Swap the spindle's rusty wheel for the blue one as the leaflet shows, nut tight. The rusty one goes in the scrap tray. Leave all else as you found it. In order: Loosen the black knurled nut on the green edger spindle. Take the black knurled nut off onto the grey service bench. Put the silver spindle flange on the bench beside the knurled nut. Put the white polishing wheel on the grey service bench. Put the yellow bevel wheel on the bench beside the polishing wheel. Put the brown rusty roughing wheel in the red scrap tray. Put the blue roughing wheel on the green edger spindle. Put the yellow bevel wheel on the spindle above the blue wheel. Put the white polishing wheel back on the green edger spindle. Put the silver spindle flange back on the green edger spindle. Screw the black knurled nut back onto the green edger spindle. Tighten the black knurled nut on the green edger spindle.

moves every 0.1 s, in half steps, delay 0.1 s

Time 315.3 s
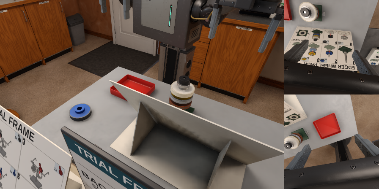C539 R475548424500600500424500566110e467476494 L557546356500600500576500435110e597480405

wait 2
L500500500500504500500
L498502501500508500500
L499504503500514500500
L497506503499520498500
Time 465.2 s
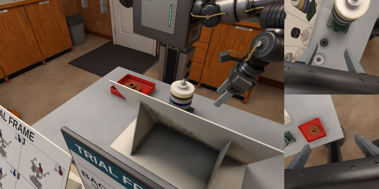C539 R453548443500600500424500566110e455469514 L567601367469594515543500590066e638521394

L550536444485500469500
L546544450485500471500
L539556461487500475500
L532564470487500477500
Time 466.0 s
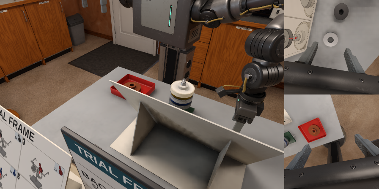C539 R453548443500600500424500566110e455469514 L580622353500600501543499590066e622517385

L500542500
L500534500500500500500
L500526500
L502520499
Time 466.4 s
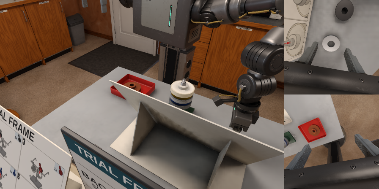C539 R453548443500600500424500566110e455469514 L580630352500600500544500590066e620521381

hold
hold
L500500500
hold
hold
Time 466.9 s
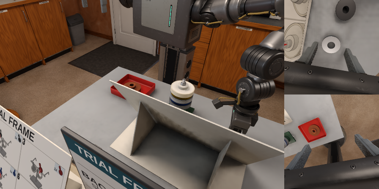C539 R453548443500600500424500566110e455469514 L581632352500600500544500590066e619523381

hold
L498502501
L498506501
L500512500
L500516500
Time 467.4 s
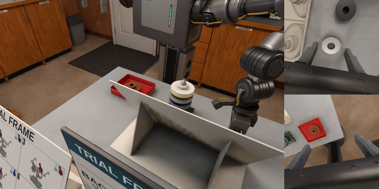C539 R453548443500600500424500566110e455469514 L580633352500600500544500590066e619523380

L500520500
L500520500
L500516500
L500510500
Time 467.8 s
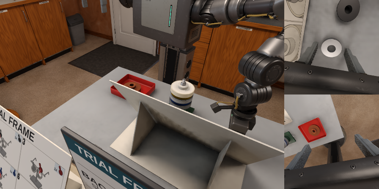C539 R453548443500600500424500566110e455469514 L580637352500600500543500590066e618525379

L500504500
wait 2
L500500500500500500460
L500500500500500500460
L500500500500500500460
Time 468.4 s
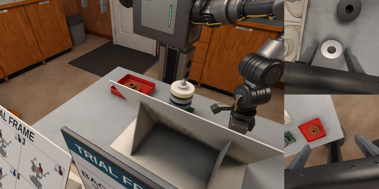C539 R453548443500600500424500566110e455469514 L580638352500600500544500590066e618526379

L500500500500500500460
L500500500500500500490
L500500500500500500490
L500500500500500500490
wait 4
L500488500
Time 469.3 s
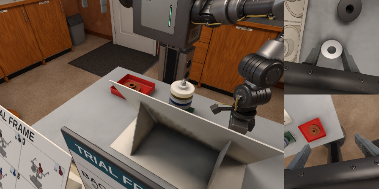C539 R453548443500600500424500566110e455469514 L580638352500600500544500590049e618526379

L500476500
L498462501
L501452502
L500438500
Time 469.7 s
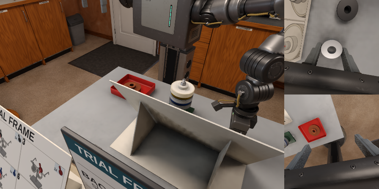C539 R453548443500600500424500566110e455469514 L580633352500600500544500590049e619524380

L502428499e516468522
L502424499500496500500
L500424500500490500500
L496424501500480500500
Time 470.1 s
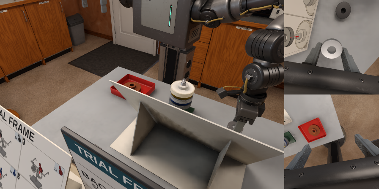C539 R453548443500600500424500566110e455469514 L581619352499600500542500591049e622517384

L493426505501470497500
L489432510502464499500
L484438514500462500500
L479446518500462500500
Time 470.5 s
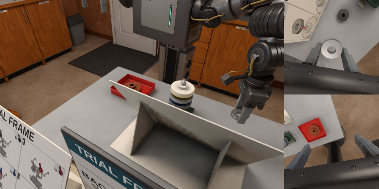C539 R452548443500600500424500566110e455469514 L579605353500600500522500598049e623510389

L476452521500462500500
L473458527500462500500
L470462528500462500500
L468470530502464499500
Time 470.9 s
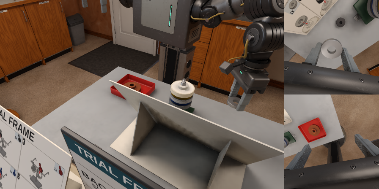C539 R453548443500600500424500566110e455469514 L574595357500600500496500600049e622505392

L467476531500462500500
L467482531500462500500
L465486532500462500500
L465488532500462500500
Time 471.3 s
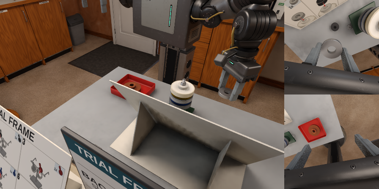C539 R453548443500600500424500566110e455469514 L568591363500600500470500595049e619501393

L463492534501462502500
L462492535501462502500
L460492538500462500500
L458492538500462500500
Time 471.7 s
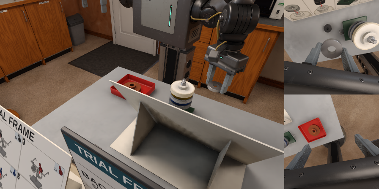C539 R453548443500600500424500566110e455469514 L560589370500600500446500584049e615498393

L455490540500462500500
L453490542501462502500
L452490545500464500500
L454492544501468502500e464486500
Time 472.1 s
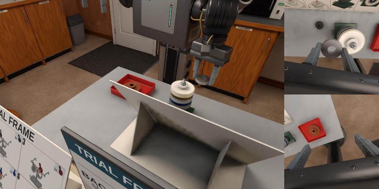C539 R452548443500600500424500566110e455469514 L551588378500600499426500567049e608494393

L453494542502472499500e462490494
L458500538503480501500e468502488
L467508533500490500500e472510482
L477516525501496502500
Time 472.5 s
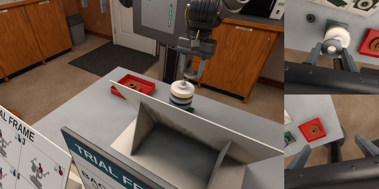C539 R452548443500600500424500566110e455469514 L543587386500600500416500554049e601492392

L485522516
L492522507
L497516503
L500508500
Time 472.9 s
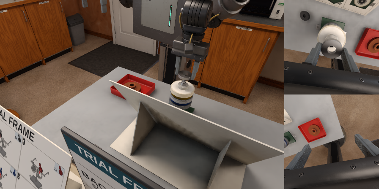C539 R453548443500600500424500566110e455469514 L540592389500600500415499553049e597494389

hold
hold
hold
L500504500
L500508500
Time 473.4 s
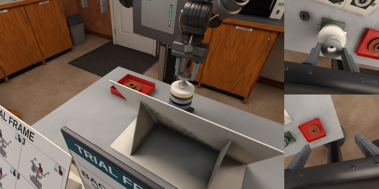C539 R453548443500600500424500566110e455469514 L540592389499600500415499553049e597495389

L501514502
L499514503
L499518503
L498518501
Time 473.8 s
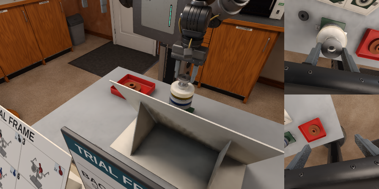C539 R453548443500600500424500566110e455469514 L540595389500600500415499553049e596496388

L500518500
L501516502
L501514502
L498512501
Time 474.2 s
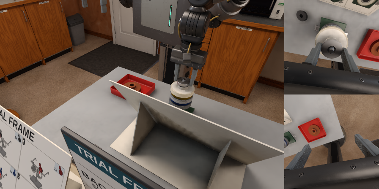C539 R453548443500600500424500566110e455469514 L540599389500600500415500553049e594498386

L498512501500500500500
L498508501
hold
hold
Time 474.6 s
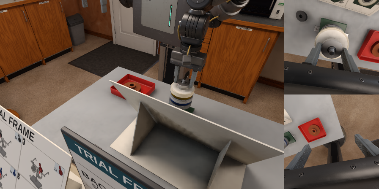C539 R453548443500600500424500566110e455469514 L540600389500600500415500553049e593499385

hold
L498504501500500500515
hold
hold
L500500500
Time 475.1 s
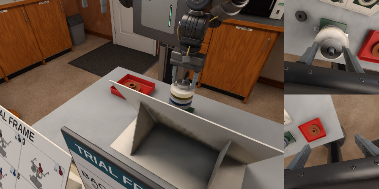C539 R453548443500600500424500566110e455469514 L540601389500600500415500553064e593499385

hold
hold
hold
L500488500
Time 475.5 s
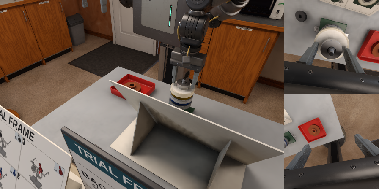C539 R453548443500600500424500566110e455469514 L540601389500600500415500553064e593499385

L501476502
L499462503500494500500
L500452500500486500500
L504444494500476500500
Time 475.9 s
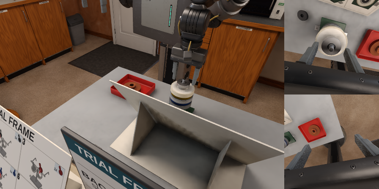C539 R453548443500600500424500566110e455469514 L540596389500600500414500551064e594497387

L513446489500468500500
L520460480500462500500
L528476471500460500500e534506505
L530490466502460499500
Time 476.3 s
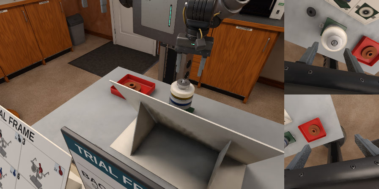C539 R453548443500600500424500566110e455469514 L542586386499600500405500530064e600493392

L530498464502462499500
L527502463499462498500
L526502465499462498500
L527502467499462498500
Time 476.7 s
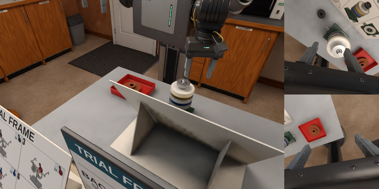C539 R453548443500600500424500566110e455469514 L548586379500600500400500504064e606495391

L528502467500462500491
L528502467498462501500
L527504469498462501500
L525508470500460500500
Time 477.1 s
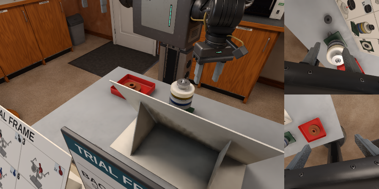C539 R453548443500600500424500566110e455469514 L554586372500600500403500477055e610498391

L524514472499460498500
L522520473499462498500
L521526476500462500500
L518532479500462500500
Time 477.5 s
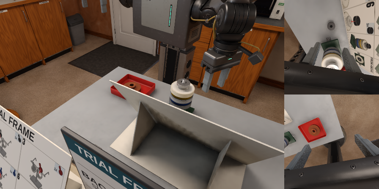C539 R452548443500600500424500566110e455469514 L559589367500600500412500452055e613501390

L514540486500462500500
L509546490499462498500e506532481
L506552492500462500500
L504556494498462501500
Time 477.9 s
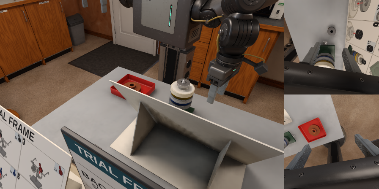C539 R453548443500600500424500566110e455469514 L561598364500600500428500430055e615506387

L503562497498462501500
L502568499500472500500
L501572497500484500500
L502570499500494500500
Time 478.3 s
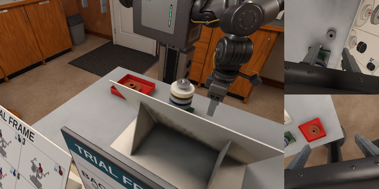C539 R453548443500600500424500566110e455469514 L562611363500600500446500416055e614513383

L503564501
L503556501
L500550500
L500542500
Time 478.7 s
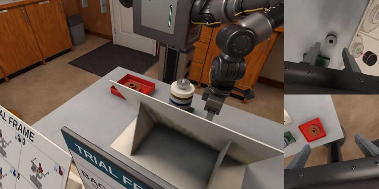C539 R453548443500600500424500566110e455469514 L562623363500600500447500415055e612520379

L500534500
L500526500
L501518502
L501510502
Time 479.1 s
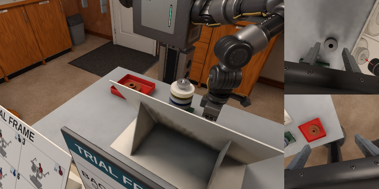C539 R453548443500600500424500566110e455469514 L562630363500600500447500415055e610524376

hold
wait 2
L500502500
L498506501
L498512501
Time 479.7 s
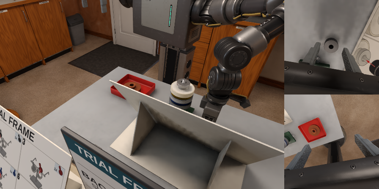C539 R453548443500600500424500566110e455469514 L562631363500600500447500415055e610524376

L498516501
L501520502
L501520502
L500516500
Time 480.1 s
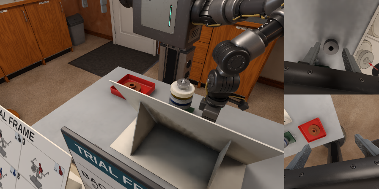C539 R453548443500600500424500566110e455469514 L562634363500600500447500415055e609526375

L498510501
hold
hold
L500500500
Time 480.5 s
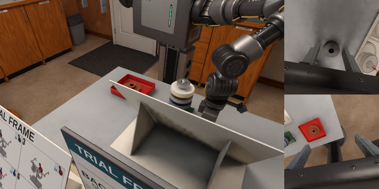C539 R453548443500600500424500566110e455469514 L562637363500600500447500415055e608527374

L500500500500500500460
L500500500500500500460
L500500500500500500460
L500500500500500500460
hold
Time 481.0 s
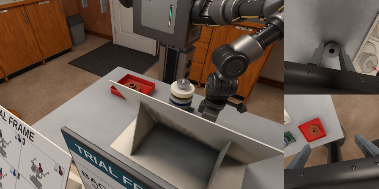C539 R453548443500600500424500566110e455469514 L562637363500600500447500415037e608527374

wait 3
L501488502
L501474502
L501460502
L501452502
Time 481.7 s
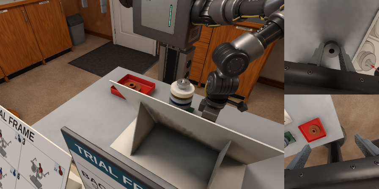C539 R453548443500600500424500566110e455469514 L562634363500600500447500415037e609525376

L499440503e516474515
L498432501e519470519
L497426499
L499422498500498500500
